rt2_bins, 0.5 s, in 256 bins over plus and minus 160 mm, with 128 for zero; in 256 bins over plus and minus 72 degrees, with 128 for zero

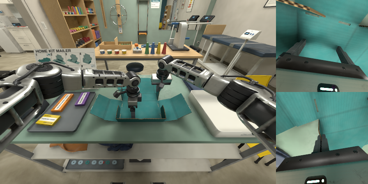R 604 -134 66, 21 1 -98, -1 100 0, 2. L 483 26 15, 0 0 -100, 100 0 0, 104. Base. Head 0 40. Camera 123 0 449, 77 0 -64, 0 -100 0

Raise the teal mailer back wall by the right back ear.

0 90 129 138 128 129 128 245 128 128 128 128 128 128 14 128 128 128 128 128
